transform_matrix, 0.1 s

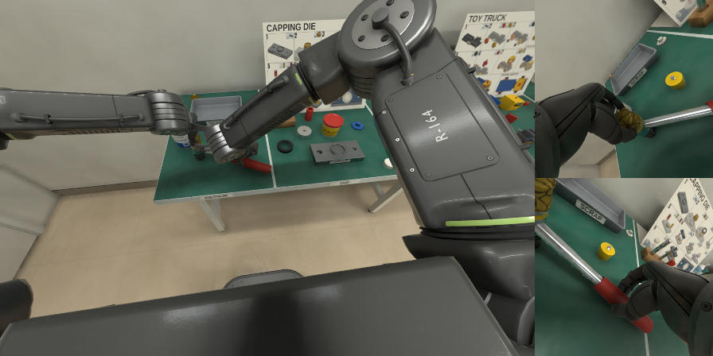R 496 18 36, 0 0 -100, 92 -39 0, 19, tips 13 22 104, 19 54 106, 6 54 105, -9 36 47, -18 35 43. L 547 156 97, 8 13 -99, -100 -1 -8, 18, tips 12 -18 104, 13 -60 105, 6 -37 53, -8 -35 47, -18 -34 43. Base. Camera 123 -8 488, 54 -7 -84, -13 -99 0
right matrix: 0.394 0.919 0.002 0.496 0.919 -0.394 0.001 0.018 0.001 0.002 -1.000 0.036; gripper: 0.019; thumb: 0.013 0.022 0.104; index: 0.019 0.054 0.106; middle: 0.006 0.054 0.105; ring: -0.009 0.036 0.047; little: -0.018 0.035 0.043
left matrix: 0.017 -0.997 0.079 0.547 -0.992 -0.006 0.129 0.156 -0.128 -0.081 -0.988 0.097; gripper: 0.018; thumb: 0.012 -0.018 0.104; index: 0.013 -0.060 0.105; middle: 0.006 -0.037 0.053; ring: -0.008 -0.035 0.047; little: -0.018 -0.034 0.043
base: 0.000 0.000 0.000

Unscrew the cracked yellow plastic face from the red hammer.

right matrix: 0.395 0.918 0.001 0.497 0.918 -0.395 0.001 0.018 0.001 0.000 -1.000 0.033; gripper: 0.004; thumb: 0.016 0.040 0.099; index: 0.018 0.045 0.103; middle: 0.005 0.047 0.103; little: -0.017 0.034 0.043
left matrix: 0.022 -0.997 0.079 0.547 -0.991 -0.011 0.132 0.156 -0.131 -0.082 -0.988 0.096; gripper: 0.004; thumb: 0.014 -0.021 0.103; index: 0.013 -0.055 0.104; middle: 0.006 -0.037 0.054; ring: -0.008 -0.036 0.048; little: -0.018 -0.035 0.043
